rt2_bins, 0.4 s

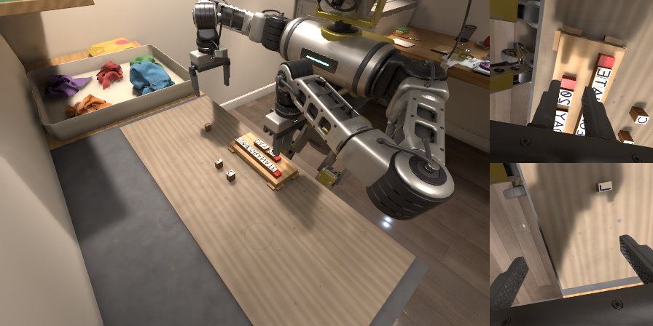R 280 -277 132, 0 0 -100, 100 1 0, 110. L 274 61 91, 0 0 -100, 100 1 0, 27. Base. Camera 640 348 513, -43 -53 -73, -78 62 2

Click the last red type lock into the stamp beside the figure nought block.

0 128 128 128 128 128 128 0 141 177 147 128 128 128 111 128 128 128
